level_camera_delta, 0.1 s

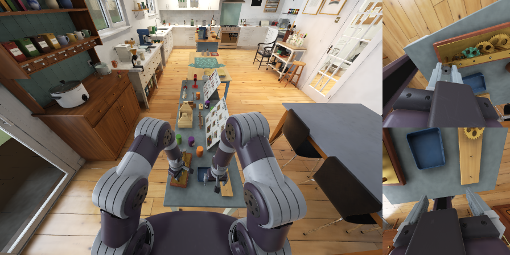R 131 731 300, 0 100 0, 100 0 0, 94. L -82 762 354, 0 100 0, 57 0 82, 24. Base. Camera 865, 0 70 72, 100 0 0

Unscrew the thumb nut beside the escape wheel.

R500500500500500500500 L500500500500472500496 B500500500
